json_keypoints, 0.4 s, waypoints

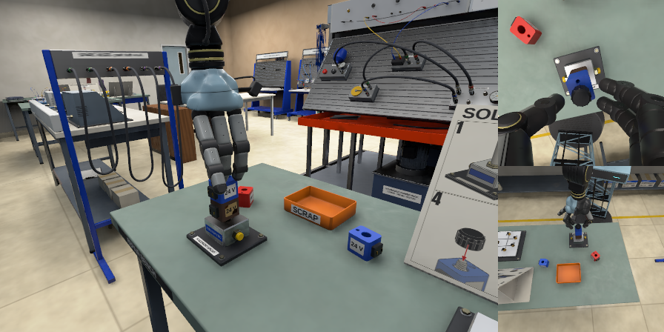R 689 -1 968, 0 0 -100, 3 -100 0, 48, tips 0 -37 176, 30 35 178, 0 34 178, -30 125 157. Camera 574 -483 1135, 34 88 -33, 93 -37 -4
{"arm": {"points": [688.7, -1.5, 1087.6, 688.3, 33.0, 967.7, 690.2, -35.0, 967.4], "thumb": [0.0, -36.8, 175.6], "index": [30.3, 34.7, 178.4], "middle": [0.0, 34.5, 178.2], "ring": [-30.3, 125.0, 156.7]}}

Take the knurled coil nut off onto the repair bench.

{"arm": {"points": [692.3, 6.1, 1087.6, 715.0, 31.0, 967.5, 668.9, -19.0, 967.7], "thumb": [0.0, -36.9, 175.5], "index": [30.3, 35.2, 177.7], "middle": [0.0, 34.2, 178.1], "ring": [-30.3, 125.1, 156.3]}}
